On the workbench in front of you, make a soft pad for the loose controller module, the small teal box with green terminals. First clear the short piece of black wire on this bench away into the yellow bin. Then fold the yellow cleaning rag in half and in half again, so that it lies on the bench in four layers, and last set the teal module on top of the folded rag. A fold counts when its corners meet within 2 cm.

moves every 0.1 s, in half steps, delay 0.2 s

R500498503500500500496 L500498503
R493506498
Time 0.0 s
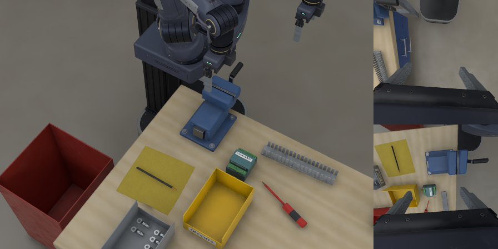C556 R520809500500600500554500584110e474751563 L596827566500600500554500584110e569756639

R483518490500500500486
R466536481
R449556468500500500483
R439568459
R432576453500500500489
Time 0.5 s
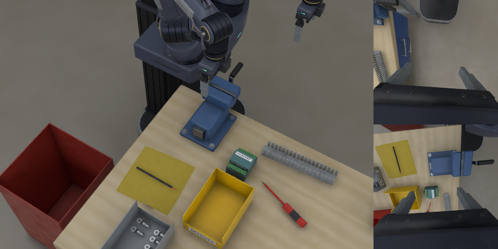C556 R515815497500600501554500584089e474751563 L596827566500600500554500584110e569756638

R431578455
R432576456497500500489
R432576456
R432576456498500501489
R432576453
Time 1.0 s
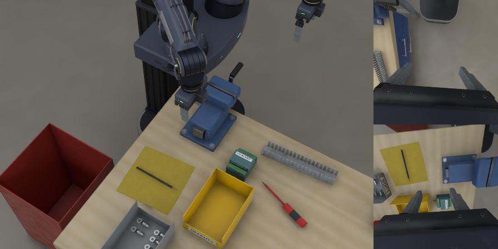C556 R498835484500600500554500584062e474753556 L596827566500600500554500584110e569756638

R432576453498500501489
R434576455
R434574455497500500490
R435572457e471542439
R436572458500500500496
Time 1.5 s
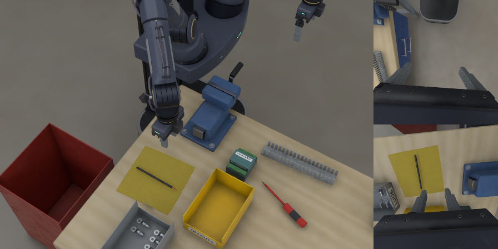C556 R480856471500600500554500584033e471759541 L596827566500600500554500584110e569756638

R446560465
R461542474
R480520487
R493506498
hold
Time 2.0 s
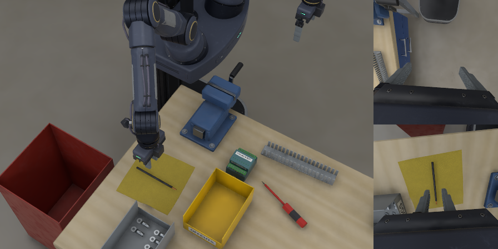C556 R467872462500600501554499584026e464769527 L596827566500600500554500584110e569756639

hold
hold
R500498503
hold
R499496506
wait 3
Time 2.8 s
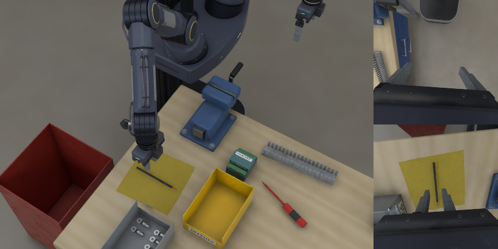C556 R466872462500600500554500584026e464770527 L596827566500600500554500584110e569756639

R500510503
R500524503500500500497
R497546502
R495560504
R495560504
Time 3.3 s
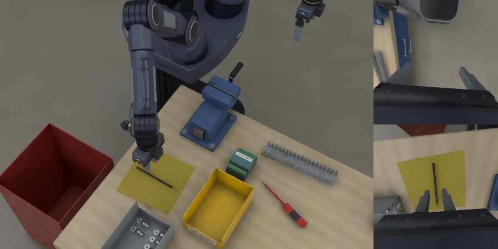C556 R466875462500600500554500584026e464771526 L596827566500600500554500584110e569756639

R498546504497502500500
R500534503
R500526503
R500522503
R500518503
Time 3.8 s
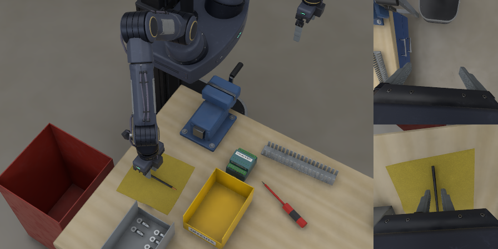C556 R466889462500600500554500584023e462776520 L596827566500600500554500584110e569756639

R500510503
hold
R500498503500500500500
hold
R498498501500500500477
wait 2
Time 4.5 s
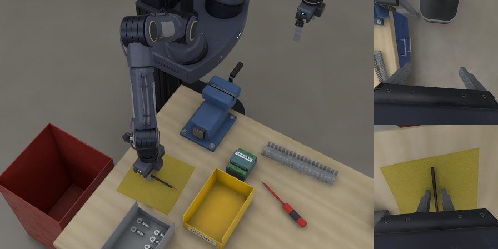C556 R466892462500600500554500584023e462779518 L596827566500600500554500584110e569756639

hold
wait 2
R500496503
R500488503
R500476503
R500460503
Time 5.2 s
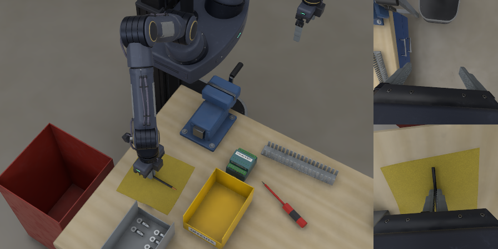C556 R465892462500600500554500584005e462779518 L596827566500600500554500584110e569756639

R500452503
R500456503
R500468503
R500484503
R498492501
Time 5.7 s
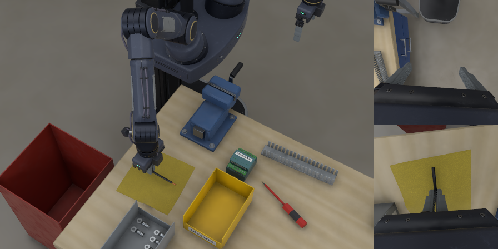C556 R466883462500600500554500584005e463774522 L596827566500600500554500584110e569756639

hold
hold
R504494499500506500500
R512488496500512500500
R521478492500522500500
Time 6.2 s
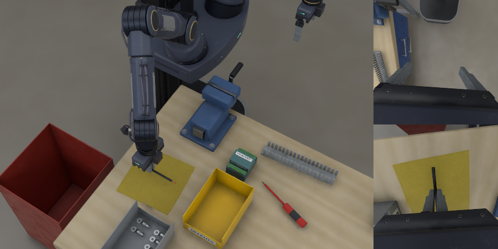C556 R466881462500600500554500584005e463773523 L596827566500600500554500584110e569756639

R529470488500532500500
R532466486500538500500
R535464484500538500500
R535466484500538500500
R537466482500540500500
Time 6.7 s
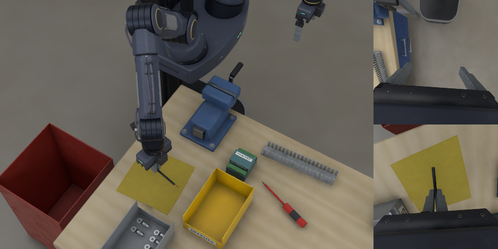C556 R471876459500600500572500570005e467772523 L596827566500600500554500584110e569756639

R540470483500538500500e512502493
R541472482500538500500
R543476480499538498500
R543480480499538498500
R544484479500538500500
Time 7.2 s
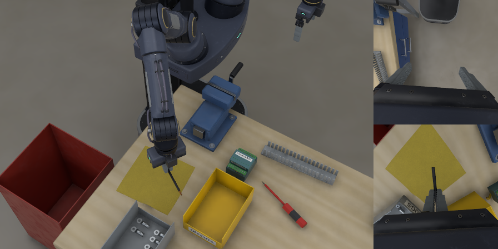C556 R482868453500600500592500540005e471772522 L596827566500600500554500584110e569756639

R544486479500538500500
R544490479500538500500
R548492477498540501500
R551496474498540501500
R552498476499538498500
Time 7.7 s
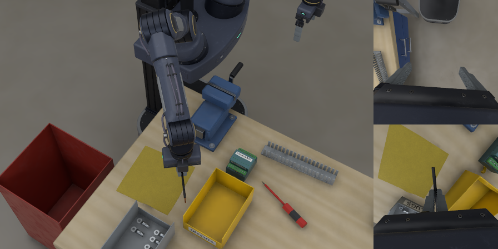C556 R493864447500600500600500507005e477774518 L596827566500600500554500584110e569756639

R552498476499538498500
R551498474499538498500
R551500474500540500500
R548504477500538500500
R541516482498532501500
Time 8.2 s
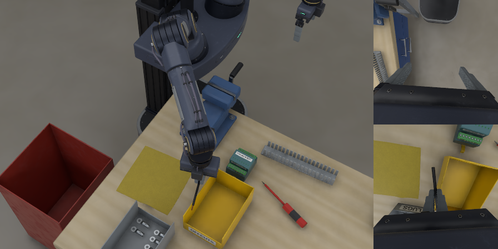C556 R507864440500600500596500471005e485780512 L596827566500600500554500584110e569756639

R536534485498528501500
R524566489499516498500
R511590494
R501586502e499540476
R500564503
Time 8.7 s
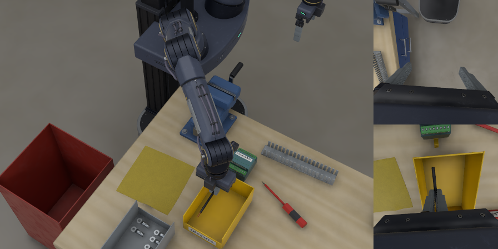C556 R517872435500600500585500447005e493788505 L596827566500600500554500584110e569756639

R500546503
R500534503500500500515
R501518504
R500504503
hold
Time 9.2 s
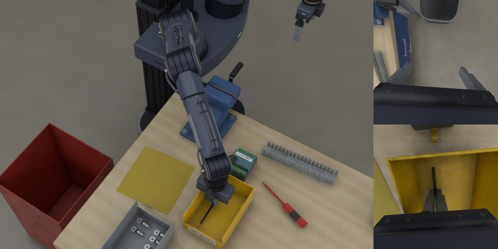C556 R518889434500600500585500447005e494796501 L596827566500600500554500584110e569756639

hold
hold
hold
hold
R500480503
R500458503
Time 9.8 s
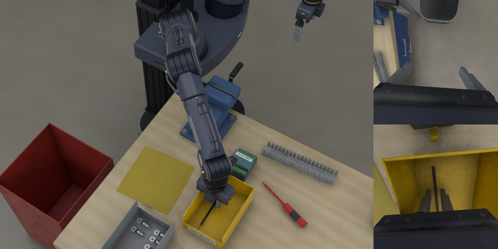C556 R518890434500600500584500447020e494796501 L596827566500600500554500584110e569756639

R500426503
R496406505500500500504
R481394514
R462408526500500500515
R434440542
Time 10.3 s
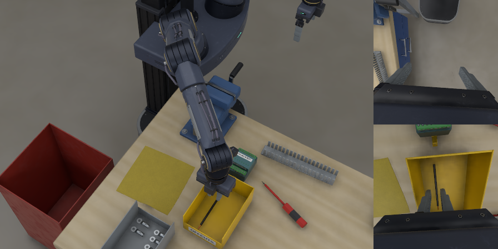C556 R517874435500600500585499447020e493790504 L596827566500600500554500584110e569756639

R412478556500500500521
R400502560498500497500
R401512555494498492512
R402520549492498486500
R404524545490496483511
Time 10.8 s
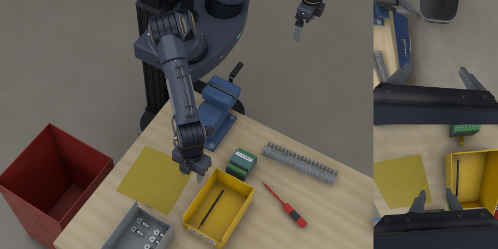C556 R497865447502600498585497447052e482775516 L596827566500600500554500584110e569756639

R401526545486496481500e442482539
R402526543486496481511
R402526543487496482500
R401528545487496482510 L500500503
R402526543486496481500
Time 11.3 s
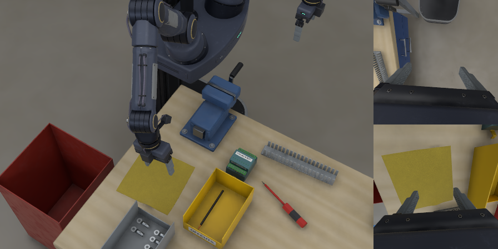C556 R472872458518598488584478451079e468768527 L596827566500600500554500584110e569756639

R401528545486496481510
R410532540487494482500
R422540536490494483500
R446560525492496489500
R475574514
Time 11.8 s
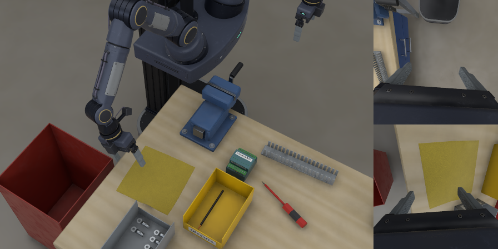C556 R447880468535591477581459458100e454771531 L596827566500600500554500584110e569756638

R492568506500500500500
R500548503e476532488
R500534503
R500524503
R498512501
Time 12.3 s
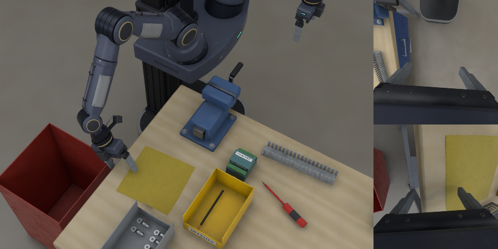C556 R442896470538589476580455460100e443782528 L596827566500600500554500584110e569756638

hold
hold
R492506509495502494500
R481510514491502484500
R471514522485500476500
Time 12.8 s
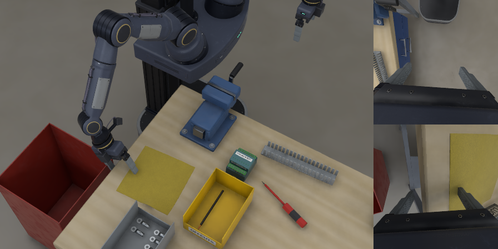C556 R442898470539589475579454460100e442784527 L596827566500600500554500584110e569756638

R466516525481500472500e439548526
R460514527481500472500e447550520
R460514527482500476500e458550514
R465510524486500481500e470542507
R471506522489500486491e481534502
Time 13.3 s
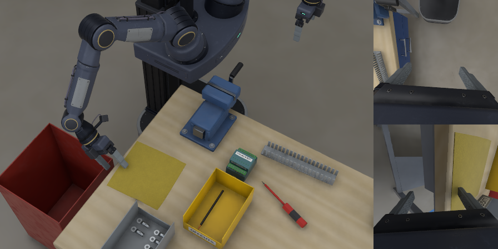C556 R434901475558572463565431468100e429794533 L596827566500600500554500584110e569756638

R485496514493500490500e495514496
R499482506495500494472e504498495
R507474500496500495500e508490494
R507476500495500494460e506494495
R509482498495500494464e505498494
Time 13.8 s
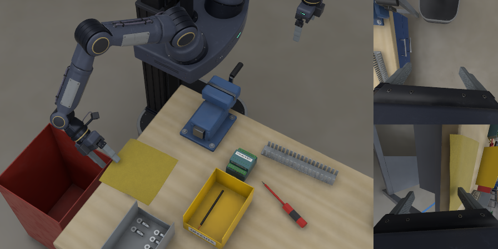C556 R430900478566562457557422474095e424800533 L596827566500600500554500584110e569756638

R512484496496500495460e508496491
R515482496498500497472e513490490
R513482498499500498470e513490490
R512482496
R512482496500500500489
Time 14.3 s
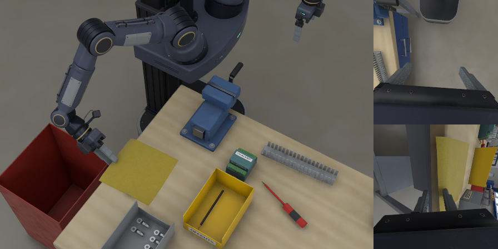C556 R433896477569558455553419477025e427798532 L596827566500600500554500584110e569756639

R509484498
R507490500
R504494499
hold
hold
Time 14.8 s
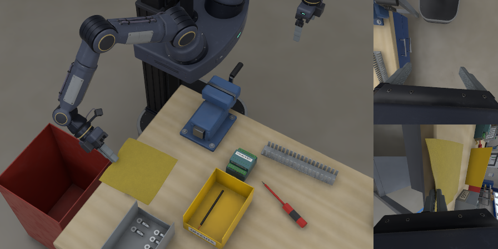C556 R435892476569557455553419477004e429794531 L596827566500600500554500584110e569756638

R501500502500500500495
hold
hold
hold
hold
R498502501505500506500
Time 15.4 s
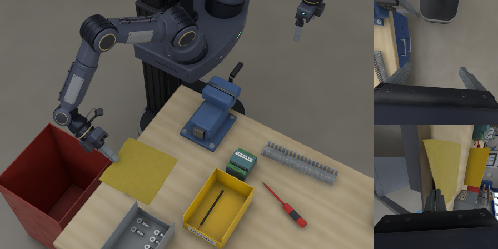C556 R436891476569557455552418477002e430794531 L596827566500600500554500584110e569756638

R501498502508500514500
R503494500512500523500
R504490499515500524500
R506488498513500520500
R504490499509500516500
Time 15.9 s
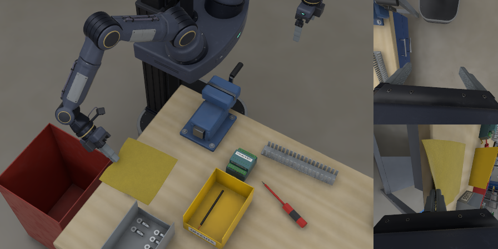C556 R436890476563566459561426472002e433790530 L596827566500600500554500584110e569756638

R501494502507500510500
R500496503502500503500
hold
hold
hold
